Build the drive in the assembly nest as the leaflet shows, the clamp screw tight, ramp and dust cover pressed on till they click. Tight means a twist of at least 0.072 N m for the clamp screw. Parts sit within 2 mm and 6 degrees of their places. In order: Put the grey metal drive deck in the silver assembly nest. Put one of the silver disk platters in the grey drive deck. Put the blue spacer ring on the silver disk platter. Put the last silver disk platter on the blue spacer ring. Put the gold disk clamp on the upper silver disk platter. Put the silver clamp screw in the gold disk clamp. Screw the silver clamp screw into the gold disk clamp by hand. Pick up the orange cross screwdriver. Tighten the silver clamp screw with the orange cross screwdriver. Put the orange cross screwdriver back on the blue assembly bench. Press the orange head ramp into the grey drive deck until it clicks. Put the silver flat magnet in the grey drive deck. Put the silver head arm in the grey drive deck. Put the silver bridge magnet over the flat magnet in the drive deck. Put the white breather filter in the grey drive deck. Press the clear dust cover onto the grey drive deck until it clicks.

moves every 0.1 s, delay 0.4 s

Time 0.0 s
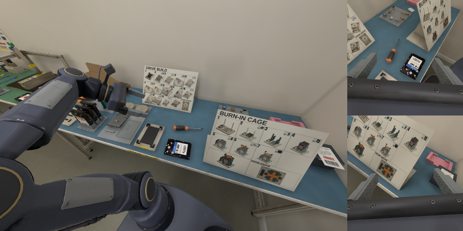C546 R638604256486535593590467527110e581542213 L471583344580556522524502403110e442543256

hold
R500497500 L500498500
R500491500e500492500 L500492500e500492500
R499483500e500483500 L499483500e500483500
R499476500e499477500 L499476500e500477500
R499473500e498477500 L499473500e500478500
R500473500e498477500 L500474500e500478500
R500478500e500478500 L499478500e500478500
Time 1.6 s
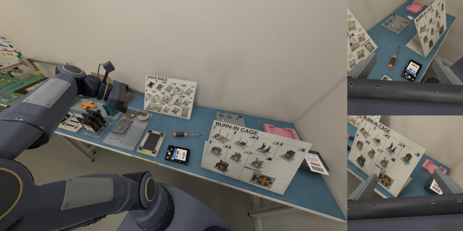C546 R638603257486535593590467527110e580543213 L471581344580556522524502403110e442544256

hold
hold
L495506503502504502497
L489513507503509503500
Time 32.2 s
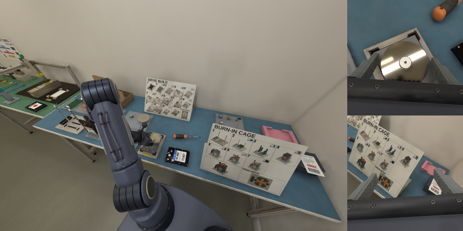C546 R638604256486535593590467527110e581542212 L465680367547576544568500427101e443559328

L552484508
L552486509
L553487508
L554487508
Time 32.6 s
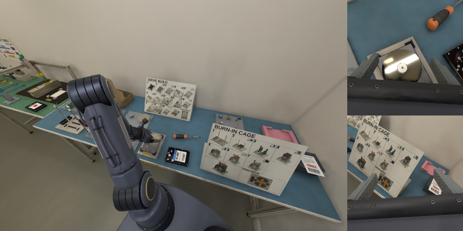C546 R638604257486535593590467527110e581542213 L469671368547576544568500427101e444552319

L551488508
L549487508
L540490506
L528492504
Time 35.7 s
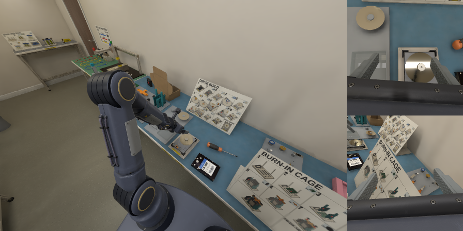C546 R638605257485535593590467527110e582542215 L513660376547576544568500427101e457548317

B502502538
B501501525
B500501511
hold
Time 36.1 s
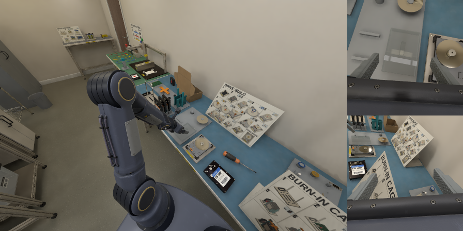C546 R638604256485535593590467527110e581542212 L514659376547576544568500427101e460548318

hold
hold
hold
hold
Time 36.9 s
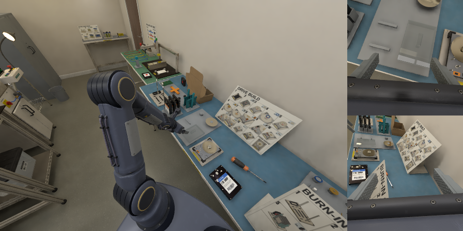C546 R638605256486535593591467527110e581542212 L514660376547576544568500427101e460548318

R540514498489514506500
R540517498488515507500
R540521497488515507500
R540524497489515507500
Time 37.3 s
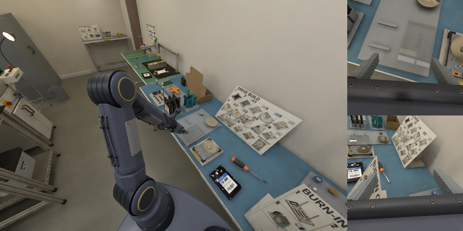C546 R645607256493541591594472520110e583543212 L514660376547576544568500427101e460548318

R540526497490515507500
R540527497490516508500
R539527497490515508500
R535526497491514508500
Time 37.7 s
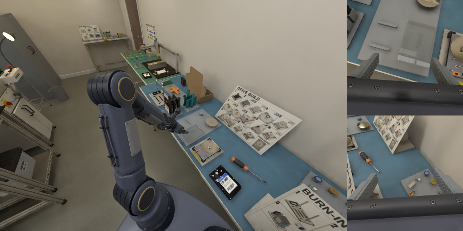C546 R662614256505555583598483505110e589546211 L514660376547576544568500427101e460548318

R528521497493512506500
R520515498495509505500
R510507499
hold
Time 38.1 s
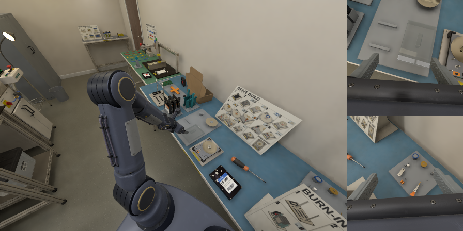C546 R679625255514568572599494486110e600551212 L513660376547576544568500427101e460548318

R498499499499500499500
R498499499
hold
hold
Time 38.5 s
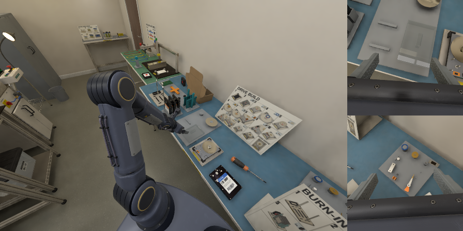C546 R688632254517574565597500474110e606556214 L513659376547576544568500427101e459548318

hold
R498498500
R497498499
hold
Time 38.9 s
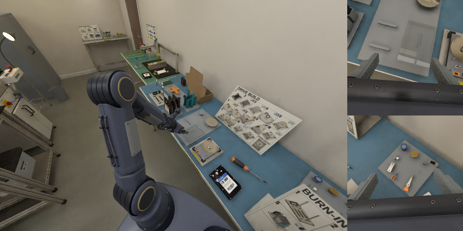C546 R688632254518574565597499474110e606556214 L513659376547576544568500427101e459548318

hold
hold
R501508511499504501460
R504518523499508501460
R506529535498511501460
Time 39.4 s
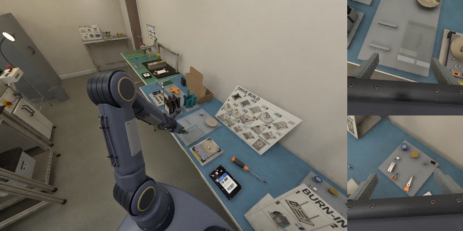C546 R688632254518574565597499474110e606556214 L513659376547576544568500427101e460548318

R507533539497513501500
R507535543497514502460
R508535543497515502460
R508537543497515501468
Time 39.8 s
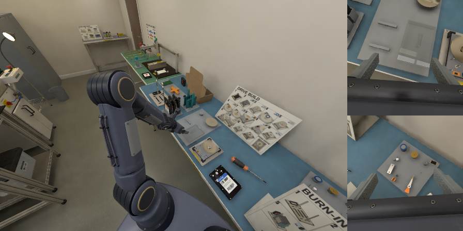C546 R689635259520575563595500469110e607556216 L513659376547576544568500427101e460548318

R508535542497515501500
R507534541497514501500
R507532539497514501500
R506526532498511501500
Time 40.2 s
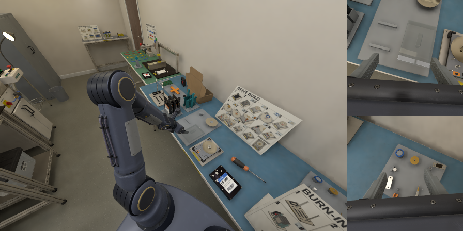C546 R692650275529578555588501452064e613560224 L513659376547576544568500427101e460548318

R504519524499508500500
R502509511499504500500
hold
R499499499
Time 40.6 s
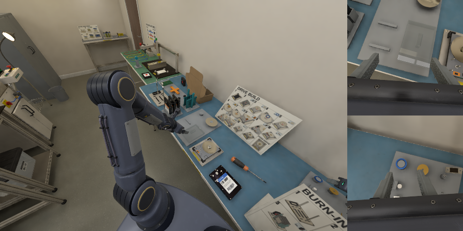C546 R696665292537581545576501435047e618568240 L513659375547576544568500427101e459548318

hold
hold
hold
R505506505
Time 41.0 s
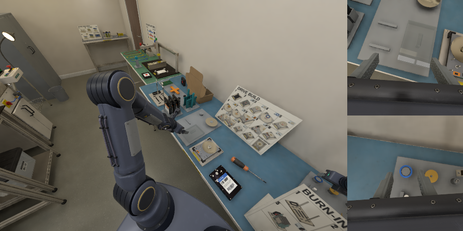C546 R697670299540582541571500430047e619571249 L513659375547576544568500427101e459548318

R510512510
R511518510
R508518507
R504516503
R500511501
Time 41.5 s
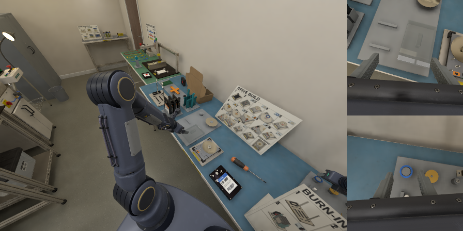C546 R698671299540582541571500430047e619573250 L513659375547576544568500427101e460548318

R499507499
hold
hold
R499498500500501499474
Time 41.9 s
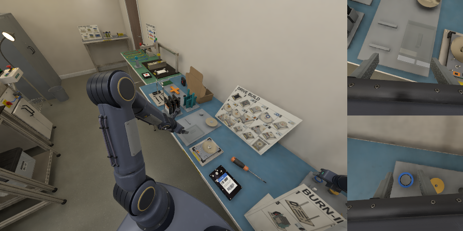C546 R701678303540582541571500430047e623580253 L513659375547576544568500427101e459548318

hold
R498499500500500500500
hold
R499499499
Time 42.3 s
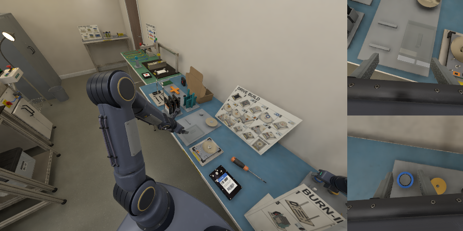C546 R701680303540582541571500430047e624581253 L513659375547576544568500427101e459548318

hold
R499497499
R499488499e498495497
R499479499
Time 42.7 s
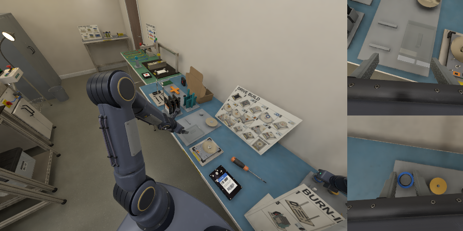C546 R701680303540582541571500430031e623581253 L513659375547576544568500427101e459548318

R500475499
R499479500
R499487500
hold
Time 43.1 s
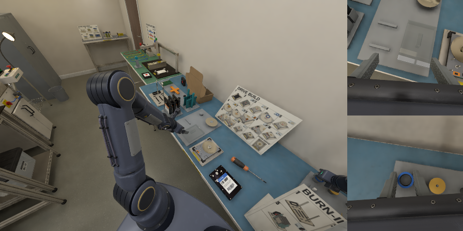C546 R701679303540582541571500430031e623580253 L513659375547576544568500427101e459548318

hold
hold
R487495504500498500500
R473490509500496500500
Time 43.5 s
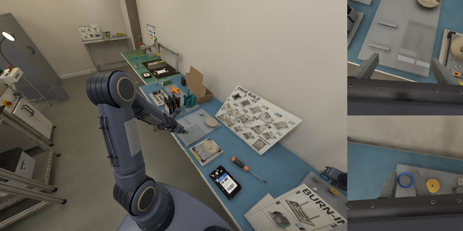C546 R701671303540582541571500430031e620576252 L513659375547576544568500427101e459548318

R460485514500494500500
R453483516500493500500
R450482517500492500500
R449482518500492500500
R449482518500491500500
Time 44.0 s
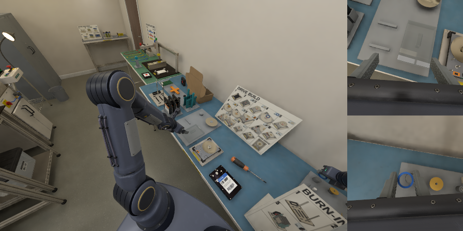C546 R696669304539582542573500432031e618572252 L513659375547576544568500427101e459548318

R449482517500492500500
R448481518500491501500
R448481518500492501500
R450482517500492500500
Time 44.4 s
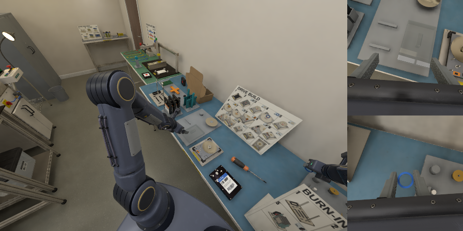C546 R677662312535582546580500440031e609562250 L513659375547576544568500427101e459548318

R449483517500492500500
R448484518500492500500
R447488518500491500500
R447497518500491500500
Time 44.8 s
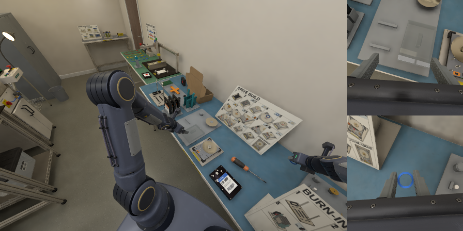C546 R657655319529582549586500450031e599553249 L513659375547576544568500427101e459548318

R448507517500492501500
R449513518500492501500
R449515517500492500500
R449516517500492500500
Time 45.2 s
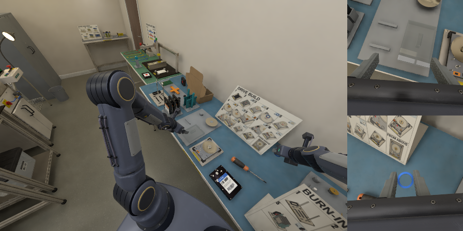C546 R636649326524582553592500460031e588547249 L513659375547576544568500427101e460548318

R449515517500492500500
R448515517500491500500
R449515516501491500500
R449516516501492500500
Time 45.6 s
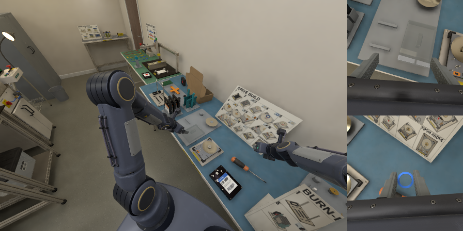C546 R615653334517582555596500471031e583547254 L513659375547576544568500427101e459548318

R449515517500492501500
R448515518500492501500
R449515517500491500500
R450517515500492500500
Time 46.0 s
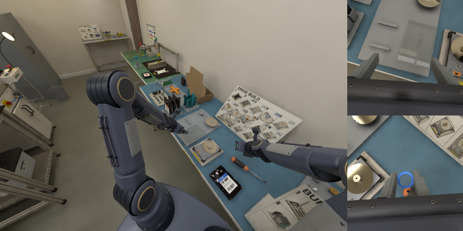C546 R594660341510582556598499482031e578548263 L513659375547576544568500427101e460548318

R457518514501493500500e480514525
R470520509501495500500e489515523
R485520504
R496513500
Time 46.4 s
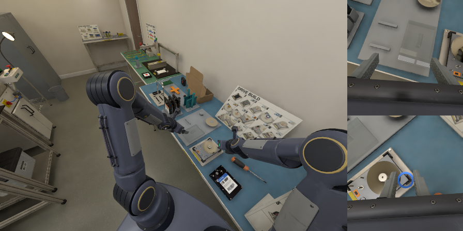C546 R573667349504582557600500494031e571552273 L513659375547576544568500427101e460548318

hold
hold
hold
hold
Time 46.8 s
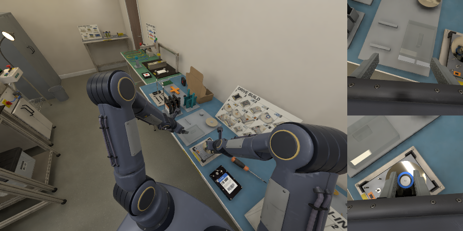C546 R560675353500582558600499501031e566558282 L514660375547576544568500427101e460548318

hold
R501499499
R502499499
hold
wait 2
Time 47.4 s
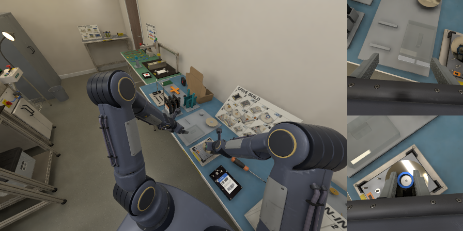C546 R560676353500582558600500501031e566559283 L513660375547576544568500427101e460548318

R500500498
R500501498
R499502498
R499502499
R500504499
R501505499
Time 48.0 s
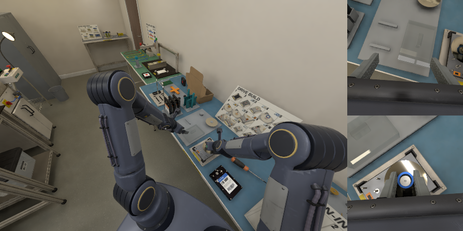C546 R560676353500582558600500501031e567559283 L513660375547576544568500427101e460548318

R501507499
R500507499
R500504499
hold
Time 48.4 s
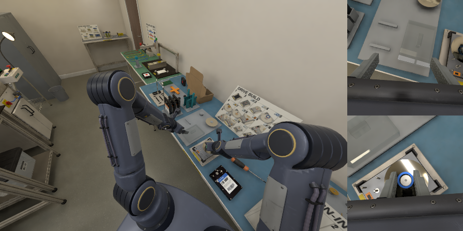C546 R560677353500582558600500501031e567560284 L514660375547576544568500427101e460548318

hold
R500502498499500500515
R500502498499500500508
hold
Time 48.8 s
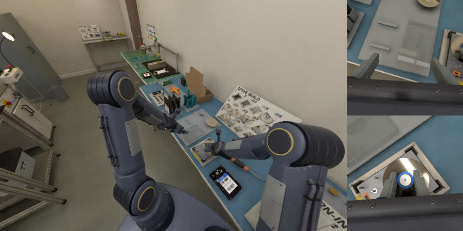C546 R560680353500581558600500501031e568562285 L514660375547576544568500427101e460548318

hold
hold
hold
hold
hold
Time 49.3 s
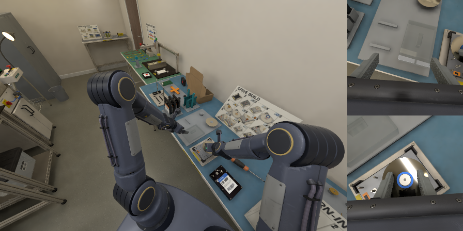C546 R560680353500582558600500501046e568562285 L514660375547576544568500427101e460548318

R500496499 L512501504500500500509
R501490499500500500508 L524503510500499500500
R503479498 L538504516
R509472495500502500500 L543505519500498500500
R523470488500505500500 L547505521500498500500
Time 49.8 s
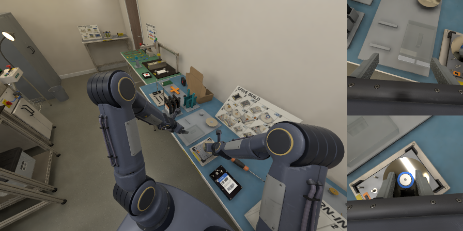C546 R560680353500582558600500501039e568562285 L514660376547576544568500427101e460548318

R538473482500508500500 L548506522501498500500
R547477478500509500500 L548505521501498500500
R550478477500510500500 L549506522500498500500
R549479477500510500500 L546505522500498500500
